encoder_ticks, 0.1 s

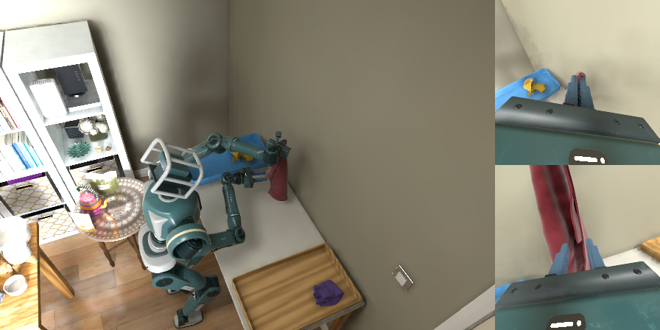R joints 52 -11 -67 89 -40 -93 -115, 545 90 1050, 98 -16 -6, -16 -99 0, 32. L joints 122 -7 -99 48 -127 106 74, 619 79 1285, 64 67 -38, 67 -73 -14, 3. Torso joints 354. Base. Camera -39 -993 2451, 28 62 -73, 93 -36 4
2636,1919,1291,3065,1590,985,742,32,3441,1969,923,2596,600,3251,2894,3,354,0,0,2048

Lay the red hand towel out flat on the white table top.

2646,1914,1301,3030,1596,1009,755,32,3441,1968,923,2594,599,3251,2895,0,354,0,0,2048
